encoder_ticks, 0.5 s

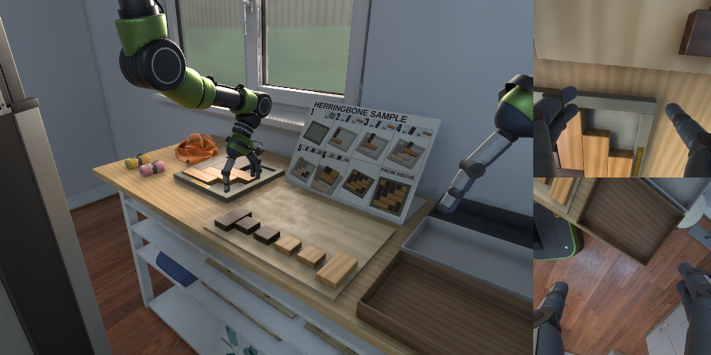R joints -13 60 14 9 -114 14, 659 -69 1074, 0 0 -100, 100 0 0, 126, tips 0 -75 146, 12 74 147, -12 74 147. L joints 55 1 73 -2 -112 -2, 249 465 845, 0 3 -100, -61 -79 -3, 105, tips 0 61 146, 12 -60 147, -12 -60 147. Torso joints 837. Base. Camera 384 -430 1269, -6 91 -42, 100 6 -1
1899,2733,2212,2152,754,2206,126,0,-75,146,12,74,147,-12,74,147,2668,2055,2878,2023,775,2022,105,0,61,146,12,-60,147,-12,-60,147,837,0,0,2048

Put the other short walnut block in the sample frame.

1898,2734,2213,2152,754,2206,126,0,-75,146,12,74,147,-12,74,147,2533,1907,3030,2124,773,2163,105,0,62,146,12,-60,147,-12,-60,146,837,0,0,2048
